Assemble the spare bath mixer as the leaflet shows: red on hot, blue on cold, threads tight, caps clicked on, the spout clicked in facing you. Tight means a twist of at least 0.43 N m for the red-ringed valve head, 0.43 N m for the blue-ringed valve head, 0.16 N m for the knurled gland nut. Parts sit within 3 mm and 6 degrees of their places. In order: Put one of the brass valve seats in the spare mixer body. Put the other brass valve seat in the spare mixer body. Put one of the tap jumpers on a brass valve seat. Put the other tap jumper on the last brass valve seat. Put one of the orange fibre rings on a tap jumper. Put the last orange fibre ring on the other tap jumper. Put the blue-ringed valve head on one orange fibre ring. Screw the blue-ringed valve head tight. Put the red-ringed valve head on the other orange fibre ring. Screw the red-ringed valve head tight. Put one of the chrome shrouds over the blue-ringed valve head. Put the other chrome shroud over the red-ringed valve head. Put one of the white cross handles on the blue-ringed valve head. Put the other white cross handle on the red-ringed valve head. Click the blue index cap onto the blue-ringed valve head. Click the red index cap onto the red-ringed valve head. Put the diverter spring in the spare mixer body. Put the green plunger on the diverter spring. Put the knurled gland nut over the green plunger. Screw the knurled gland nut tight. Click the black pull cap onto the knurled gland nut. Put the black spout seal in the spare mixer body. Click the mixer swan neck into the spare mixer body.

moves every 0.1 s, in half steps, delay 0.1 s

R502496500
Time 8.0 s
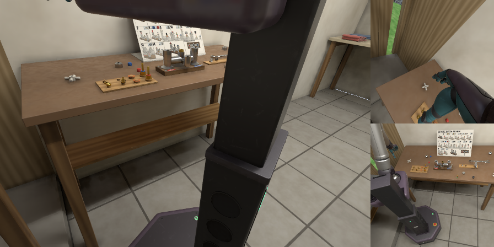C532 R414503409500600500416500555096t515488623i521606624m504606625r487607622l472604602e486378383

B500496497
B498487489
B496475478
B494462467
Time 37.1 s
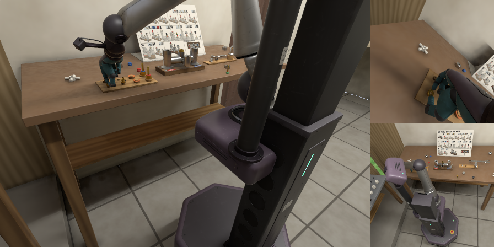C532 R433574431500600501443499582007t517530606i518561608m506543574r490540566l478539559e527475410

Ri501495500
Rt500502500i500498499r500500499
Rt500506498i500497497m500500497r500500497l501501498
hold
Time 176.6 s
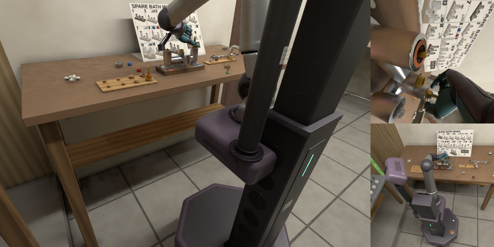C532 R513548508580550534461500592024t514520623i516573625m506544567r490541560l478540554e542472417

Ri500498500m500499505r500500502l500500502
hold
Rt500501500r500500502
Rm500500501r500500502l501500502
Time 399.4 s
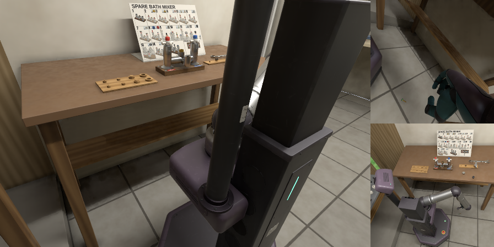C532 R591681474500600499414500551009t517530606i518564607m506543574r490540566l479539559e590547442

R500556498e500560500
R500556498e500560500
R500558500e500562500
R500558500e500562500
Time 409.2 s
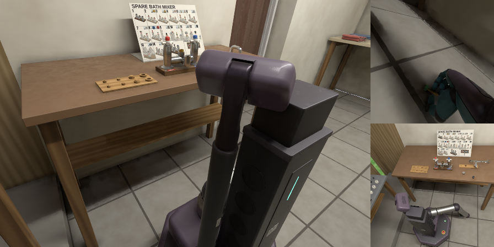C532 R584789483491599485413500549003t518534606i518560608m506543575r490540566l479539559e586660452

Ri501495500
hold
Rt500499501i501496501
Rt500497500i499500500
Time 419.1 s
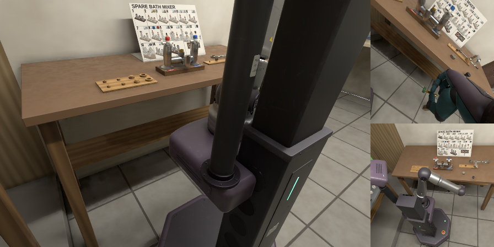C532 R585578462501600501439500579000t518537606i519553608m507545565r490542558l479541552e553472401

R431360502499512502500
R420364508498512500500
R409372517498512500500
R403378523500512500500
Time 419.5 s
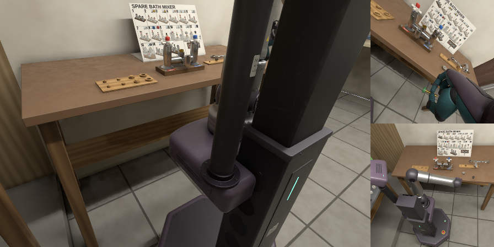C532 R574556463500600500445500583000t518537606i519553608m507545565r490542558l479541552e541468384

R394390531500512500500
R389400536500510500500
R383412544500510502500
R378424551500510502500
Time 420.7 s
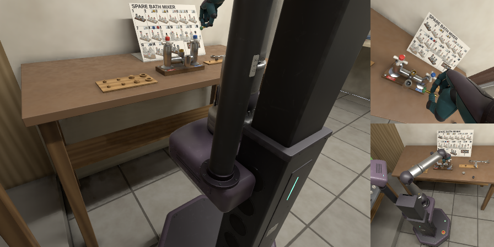C532 R522527485500600499458501591000t518537606i519553608m507545565r490542558l479541552e537468373

hold
hold
hold
R487494497
R468490495
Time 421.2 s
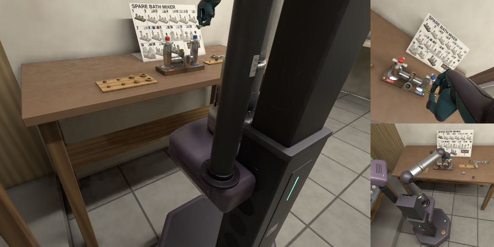C532 R521527486501600500459500591000t518537606i519553608m507545565r490542558l479541552e537468374

R428486492499498502500
R392482488499498504500
R367482484
R356482480499498504500
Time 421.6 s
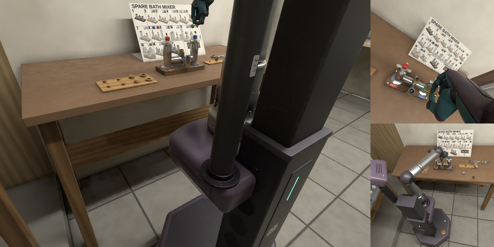C532 R512526485500600500458500591000t518537606i519553608m507545565r490542558l479541552e537468374

R353488477
R352494473500496502500
R355502468503494497500
R358512461506490492500
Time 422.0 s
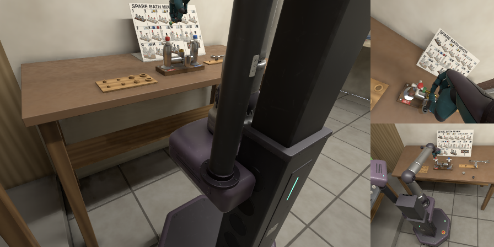C532 R486524481498600499457500590000t518537606i519553608m507545565r490542558l479541552e538468378

R362522454509488484500
R365532447513484478500
R369542438518480471500
R371550431523476466500e469510569
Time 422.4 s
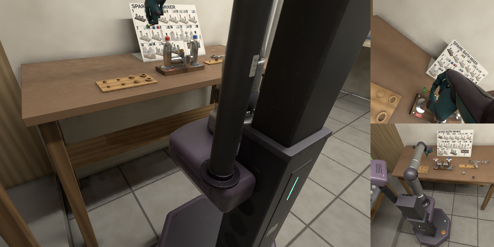C532 R467528475506600503452500588000t518537606i519553608m507545565r490542558l479541552e537468384

R375554420526472461500
R377556414532470460500
R381556403536466459500
R383556394539462458500
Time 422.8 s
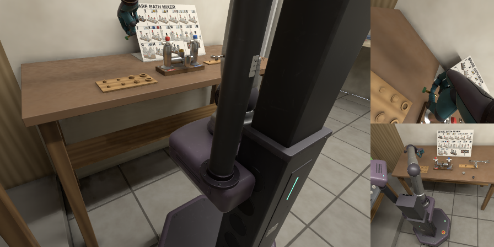C532 R447537464524595517440501580000t518537606i519553608m507545565r490542558l479541552e531470395

R387556385542458459500
R392556379544454461500
R400556378547452464500
R408556380550450466500e392538503
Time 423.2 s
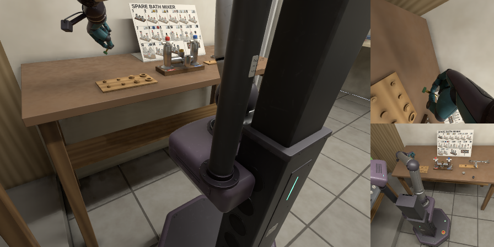C532 R429546448538581544424500565000t518537606i519553608m507545565r490542558l479541552e516474401

R423562391550448470500e398540495
R439568407553448473500
R459578429555450479500
R477584452556452483500
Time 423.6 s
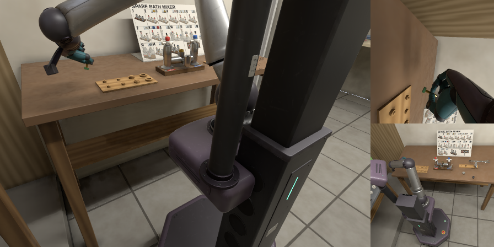C532 R415555432534558574409500542000t518537606i519553608m507545565r490542558l479541552e500480401

R491572471544462488500
R498552484531472491500
R503528493518484496500
hold
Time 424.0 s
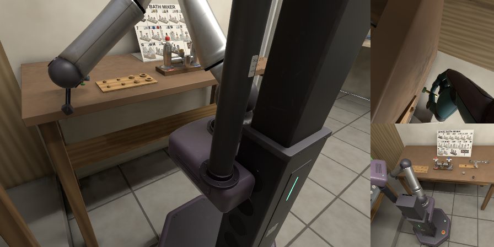C532 R411566426520534592402500521000t518537606i519553608m507545565r490542558l479541552e490485398

hold
hold
hold
hold
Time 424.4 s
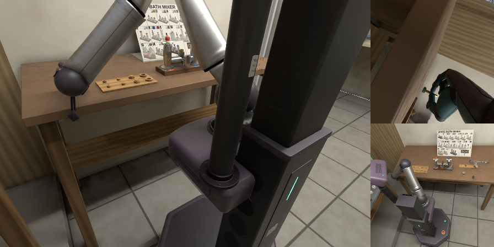C532 R411568426517531594402500517000t518537606i519553608m507545565r490542558l479541552e488486398

hold
R504496499
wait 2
R504498499507502503500
R503502497512504506500
R503506495516504507500
R503506495515502503500
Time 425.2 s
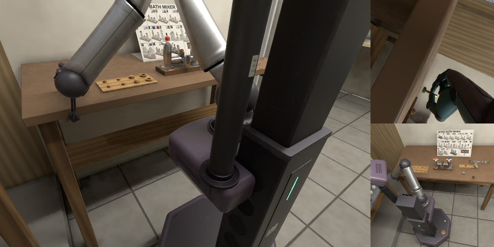C532 R412568426517529594402499518000t518537606i519553608m507545565r490542558l479541552e487487398

hold
R503500497506500501500
R502498500
hold
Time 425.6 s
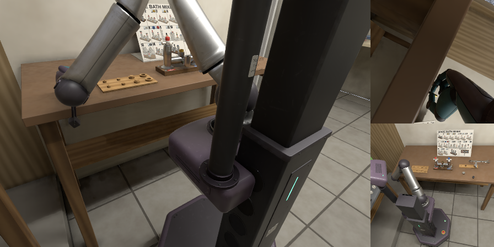C532 R412569425518523596402496519000t518537606i519553608m507545565r490542558l479541552e484489396

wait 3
R504498499
hold
R504500499
R502502500
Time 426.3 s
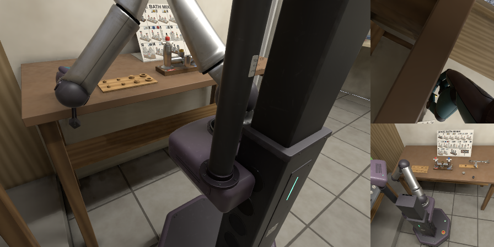C532 R412569425518522596402496519000t518537606i519553608m507545565r490542558l479541552e484489396

hold
R502500500
R502500500
hold
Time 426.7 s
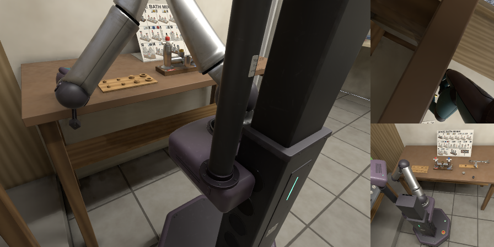C532 R412570425518522596402496519000t518537606i519553608m507545565r490542558l479541552e483489396

hold
R502498500
hold
hold
Rt500502500i500498499
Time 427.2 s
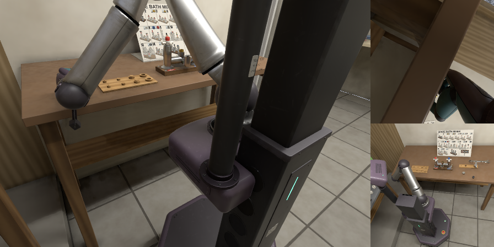C532 R412570425518522596402496519000t518537606i519553608m507545565r490542558l479541552e483490396

Rt501500500i500499500
Rt500498500i500502500
Rt500495500i500505500
Rt500491501i499511500m500499502r500500502l500500502
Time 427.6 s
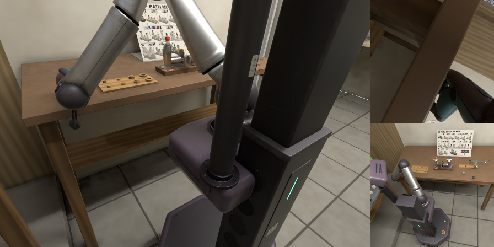C532 R412570425518522596402496519000t518537606i519553608m507545565r490542558l479541552e483490396

Rt500495500i499509500m500499505r500500503l500499504
Rm500499507r500500504
Rt499501500m500500506r500498506l500500503
Rm500500504r500498504l500500502
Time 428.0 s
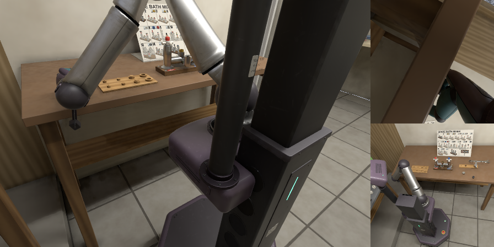C532 R412570425518522596402496519008t518530606i518563608m507544569r490542561l478540556e483490396

Rm500500503r500498503
Rr500500502l500500501
Rl500500501
hold
hold
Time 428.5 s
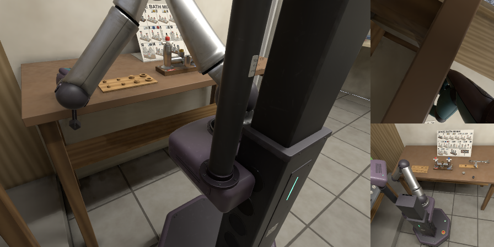C532 R412570425518522596402496519008t517531607i518564608m507544574r490540566l478540558e483490396

hold
R503494495i499500500l501499501
R502490491
R501486485
R498480484
R498472484
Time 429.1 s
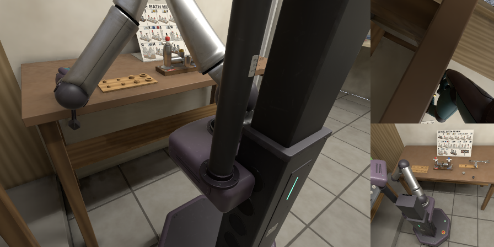C532 R412570424518522596402496519008t517531607i518564608m507544574r490540566l479539559e483489396

R499464488
R500458492
R503456495484500502500
R504456499456500504500e570458521
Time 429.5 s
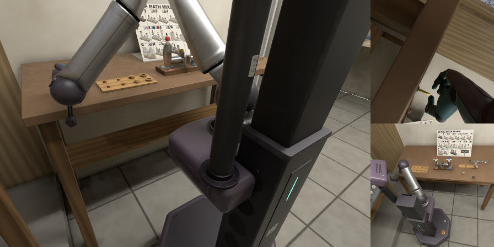C532 R411565422518522596402496519008t517531607i518564608m507544574r490540566l479539559e485488395

R504460501434498507500e596448531
R505464503424498509500
R504468501423496512500
R503472503425498511500
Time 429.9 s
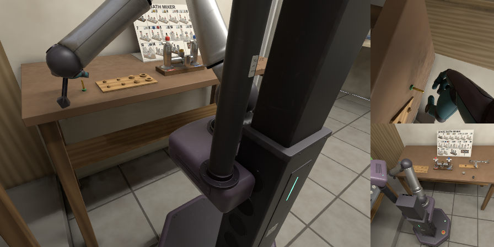C532 R411561422517548586402499520008t517531607i518564608m507544574r490540566l479539559e498480398

R503474505425498513500
R504478509425498513500
R505480511426498515500
R504484516426500515500
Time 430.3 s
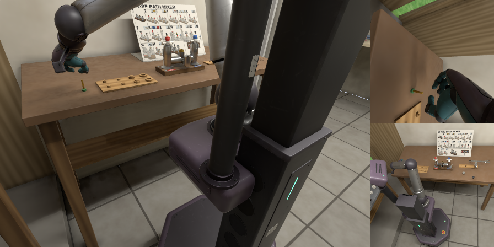C532 R412559422512579559402501519008t517531607i518564608m507544574r490540566l479539559e511475401

R504486518426500517500e552510564
R505490519426502515500
R505490519436502515500
R503490514449500512500
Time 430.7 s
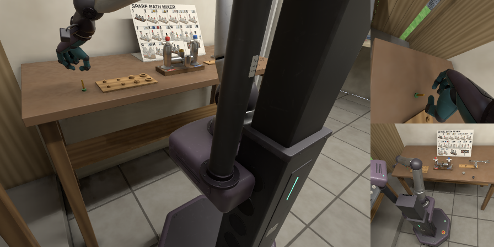C532 R412558423504598519402501518008t517531607i518564608m507544574r490540566l479539559e522477413

R504492507467500508500
R503494503
hold
hold
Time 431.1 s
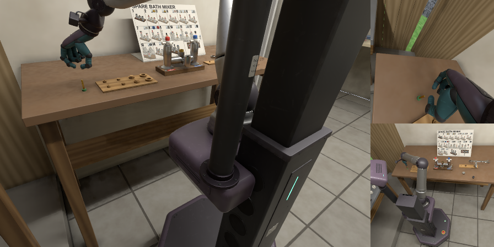C532 R412557424500600501402500518008t517531607i518564608m507544574r490540566l479539559e524479419

hold
hold
Rt501497504i499504506
Rt500486514i497517515
Rt502470517i497532516
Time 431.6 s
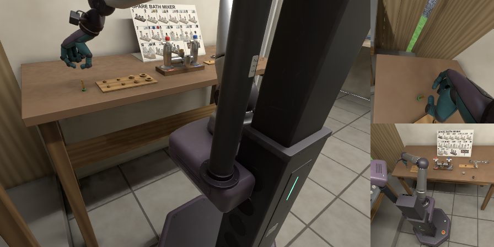C532 R412557424500600500402500518009t517530607i517565609m507544574r490540566l479539559e524480420

Rt499464512i499535508
Rt499471503
Rt497485498i501510498
hold
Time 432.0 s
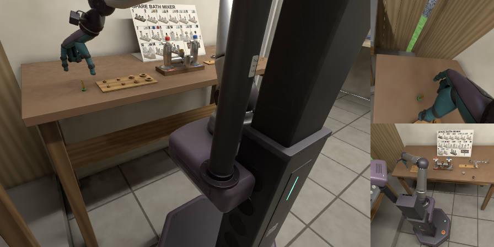C532 R412557424500600500402500518064t517493625i515602624m507544574r490540566l479539559e524480420

hold
Rt499499500i500501500
hold
R502498500
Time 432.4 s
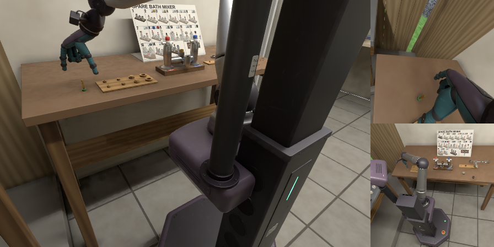C532 R412557424500600500402500518072t515488623i515606623m507544574r490540566l479539559e524480420

R503502497
R505508495499498496500e490496492
R506518492499498494500e484494483
R506524490498498490500e476492475
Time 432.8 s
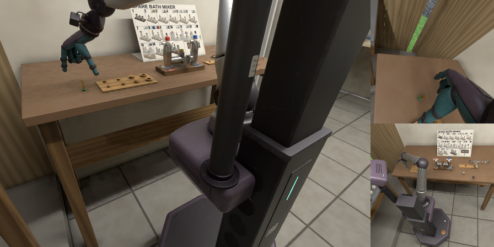C532 R412559424501600500402501518072t515488623i515606623m507544574r490540566l479539559e524479420

R506530488498498490500e472490468
R507530488497496488500e468488460
R508528490500496490500e466486452
R508524492500498492500e467486446
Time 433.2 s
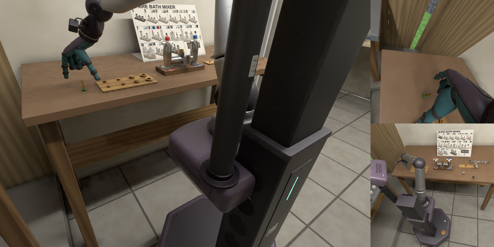C532 R413564422507600498402507516072t515488623i515606623m507544574r490540566l479539559e520478415

R507514496501500494500e470484441
Re475484438
R502492501500500500500e479486437
R501482504501502504500e485486438
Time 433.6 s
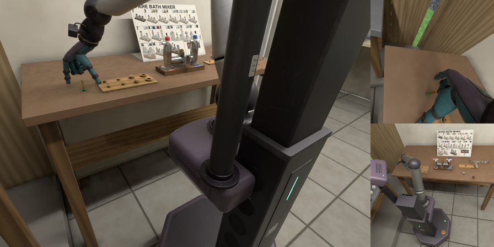C532 R414567421511599498402511516072t515488623i515606623m507544574r490540566l479539559e514475404

R498472509502502508500e492488440
R498464509503502512500e497488445
R496462511501502512500e501490452
R496462509501502512500e503492460
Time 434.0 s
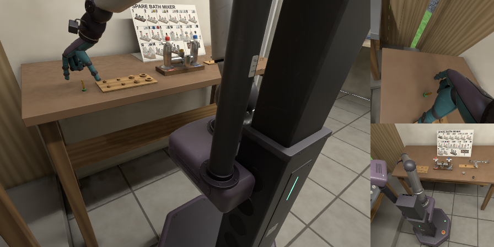C532 R413563422507600499402507517072t515488623i515606623m507544574r490540566l479539559e514473396

R496464509503502512500e503494469
R497470507502502510500e503494477
R501478504e503496485
hold
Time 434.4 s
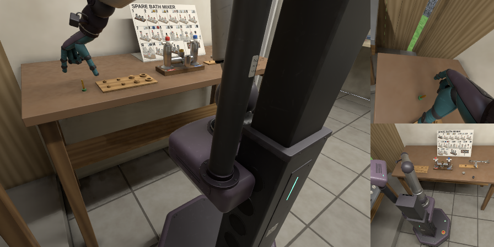C532 R412558424501600500402501518072t515488623i515606623m507544574r490540566l479539559e514472391

hold
R502496500
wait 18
Rt500502501i500498501
Rt500516501i500482502
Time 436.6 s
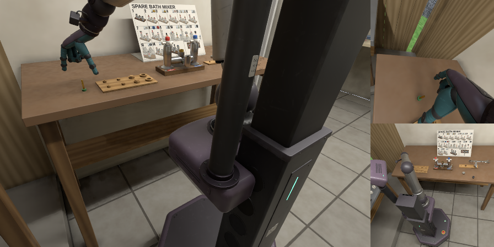C532 R412558424500600500402500518071t515488623i515606624m507544574r490540566l479539559e515472390

hold
hold
Rt500505500i500490499
Rt500501499i500489500
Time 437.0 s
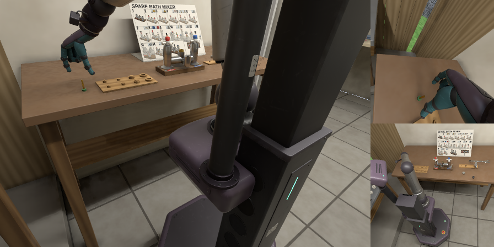C532 R412558424500600500402500518044t515505626i515586625m507544574r490540566l479539559e515472390

Rt500501498i500488500
Rt500509499i500488500
Rt500510500i500488500
Rt500511500i500489500
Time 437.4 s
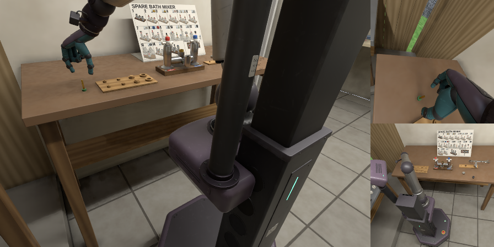C532 R412558424500600500402500518034t515509624i515573625m507544574r490540566l479539559e515472390

Rt500511500i500495500
Rt500510500i500496500
Rt500511500
Rt500502500
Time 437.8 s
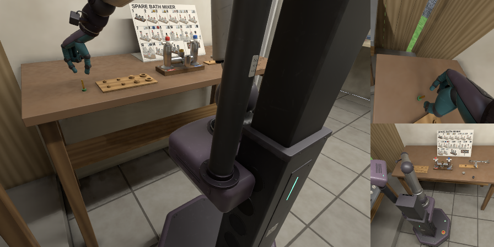C532 R412558424500600500402500518017t515522625i515565626m507544574r490540566l479539559e515472390

Rt501504499i501493499m500500498r500500498l500500499
Rt500505500i500499500m499500500r500499500l501500500
Rt500505499i500497499r500500499
Rt500507499i500496499m500500498r500500498l500500498
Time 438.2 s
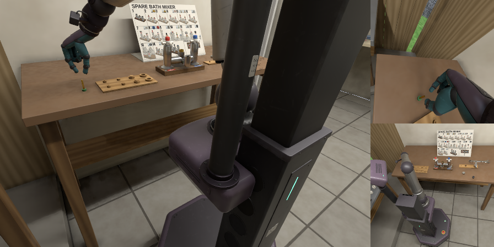C532 R412558424500600500402500518009t515528624i516561625m506544574r490540566l479539559e515472390

Rt500502500i500502500m500500501r500501500l500500501
Rm500500501r500500501l500500501
R502498500i499505501
hold
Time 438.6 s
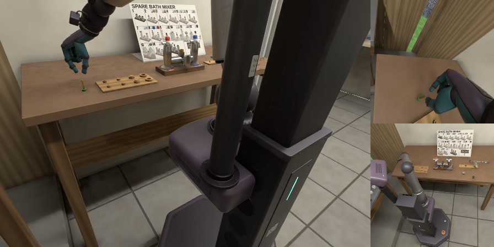C532 R412558424500600500402500518007t515531624i516562625m506544575r490540566l479539559e515472390

R502500501
R502500501
R502502501
R502510500
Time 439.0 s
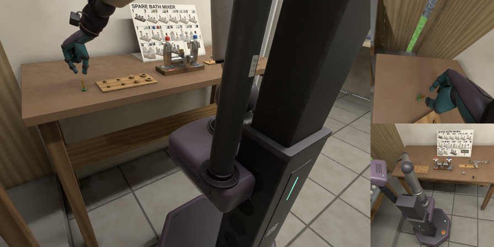C532 R412558424500600500402500518007t515530624i515563625m506544575r490540566l479539560e514472390

R504522499
R504534499
R502544500
R502544500
